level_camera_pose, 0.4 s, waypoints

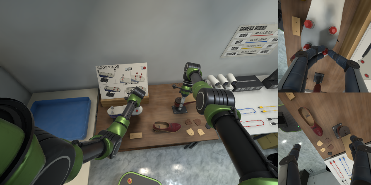R 291 752 503, 0 100 0, 28 0 96, 126, tips 0 -75 146, 12 74 147, -12 74 147. L -23 876 542, 1 100 -3, -23 3 97, 7, tips 0 17 145, 12 -7 146, -12 -8 146. Base. Camera 1841, 0 80 60, 100 0 0
R573688376500600500528500596126t500500500i500500500m500500500 L494719386501600497477503597007t500500500i500500500m500500500 B500500500

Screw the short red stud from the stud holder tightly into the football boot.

L494718386505600498410505544027t500509500i500486500m500488500
